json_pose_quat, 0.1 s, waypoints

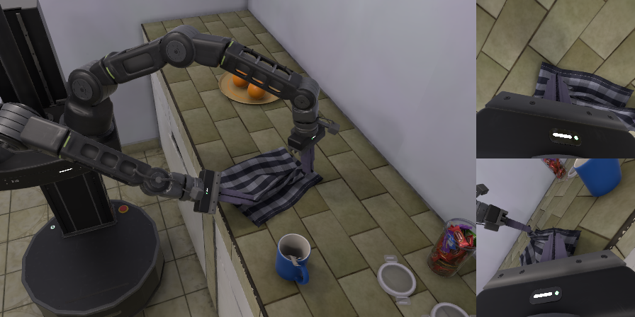R 473 529 65, 20 90 -39, 73 -41 -55, 3. L 418 745 67, 10 15 -98, 42 -90 -9, 3. Camera 1091 252 879, -67 26 -70, 35 94 2
{"right": {"position": [0.473, 0.529, 0.065], "rotation": [0.461, -0.783, -0.290, -0.301], "gripper": 0.003}, "left": {"position": [0.418, 0.745, 0.067], "rotation": [0.062, -0.973, -0.214, -0.064], "gripper": 0.003}}

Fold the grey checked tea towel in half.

{"right": {"position": [0.492, 0.535, 0.054], "rotation": [0.451, -0.796, -0.264, -0.305], "gripper": 0.000}, "left": {"position": [0.436, 0.750, 0.056], "rotation": [0.076, -0.976, -0.190, -0.075], "gripper": 0.005}}
